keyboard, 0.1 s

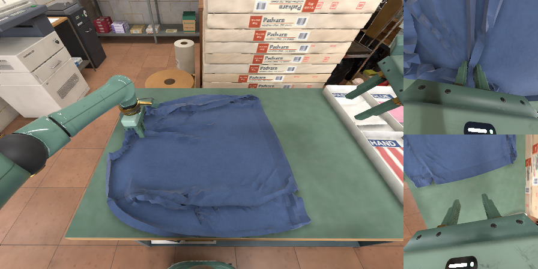R 381 261 313, -25 93 27, -1 -28 96, 50. L -241 508 437, 4 100 0, -1 0 -100, 17. Base. Head 0 50. Camera 1343, 0 77 64, 100 0 0

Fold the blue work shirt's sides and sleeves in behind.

L> x3
